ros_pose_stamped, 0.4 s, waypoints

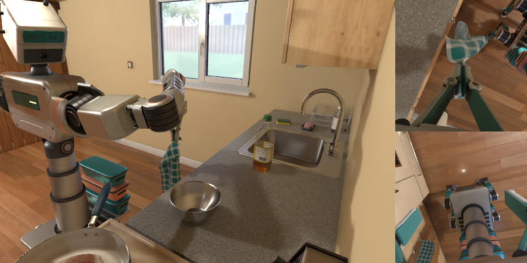R 418 17 1143, 0 0 -100, 0 -100 0, 144. L -251 475 1075, 0 0 -100, 26 -97 0, 2. Camera 565 1110 1499, -79 -50 -35, -54 84 1
right_pose: {position: {x: 0.4184, y: 0.0171, z: 1.1429}, orientation: {x: -1.000, y: 0.001, z: 0.001, w: 0.000}}
right_gripper: {position: 0.1439}
left_pose: {position: {x: -0.2512, y: 0.4750, z: 1.0752}, orientation: {x: -0.991, y: -0.131, z: -0.002, w: 0.001}}
left_gripper: {position: 0.0021}

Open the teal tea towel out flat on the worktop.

right_pose: {position: {x: 0.4184, y: 0.0176, z: 1.1430}, orientation: {x: -1.000, y: 0.001, z: 0.001, w: 0.000}}
right_gripper: {position: 0.1440}
left_pose: {position: {x: -0.2630, y: 0.5531, z: 1.0237}, orientation: {x: -0.994, y: -0.113, z: -0.001, w: 0.001}}
left_gripper: {position: 0.0012}
